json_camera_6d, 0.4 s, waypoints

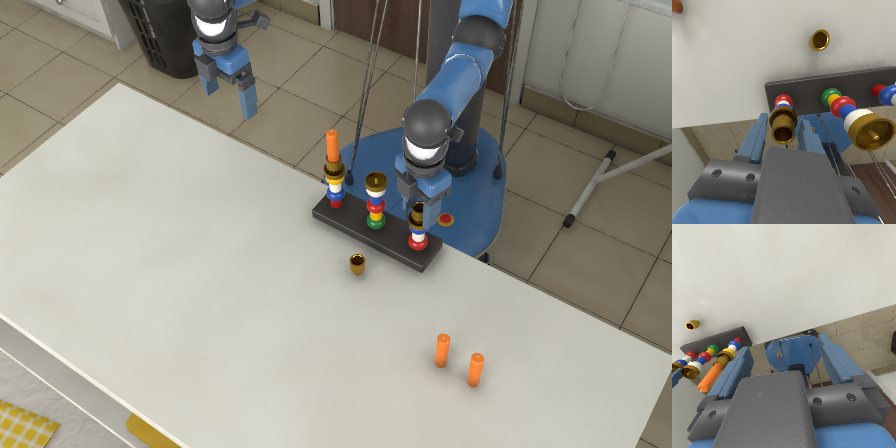R -195 -231 1419, 4 62 78, -74 -50 44, 94. L 153 -24 1405, 3 62 78, -61 -61 51, 45. Camera 1217, -4 -62 -78
{"right": {"position": [-0.195, -0.231, 1.419], "rotation": [-0.667, 0.599, -0.442, -0.744, -0.503, 0.440], "gripper": 0.094}, "left": {"position": [0.153, -0.024, 1.405], "rotation": [-0.794, 0.493, -0.355, -0.606, -0.610, 0.510], "gripper": 0.045}}

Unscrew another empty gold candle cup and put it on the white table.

{"right": {"position": [-0.195, -0.231, 1.419], "rotation": [-0.667, 0.599, -0.443, -0.744, -0.503, 0.440], "gripper": 0.094}, "left": {"position": [0.153, -0.023, 1.405], "rotation": [-0.794, 0.493, -0.355, -0.607, -0.610, 0.510], "gripper": 0.040}}
